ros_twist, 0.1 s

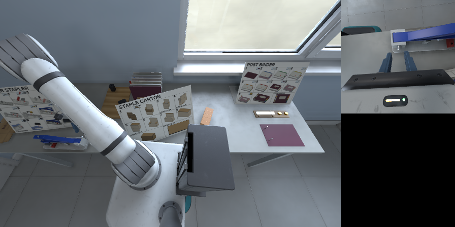R 497 -191 89, -3 50 -87, 100 7 1, 30. Base. Head -85 58. Camera -70 81 793, 5 -53 -85, -100 -9 0

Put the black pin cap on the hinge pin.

twist: {linear: {x: -0.002, y: -0.005, z: 0.002}, angular: {x: 0.00, y: 0.00, z: 0.00}}
gripper: {position: 0.030}
cmd_vel: {linear: {x: 0.000, y: 0.000}, angular: {z: 0.00}}
head: {pan: 0.00, tilt: 0.00}
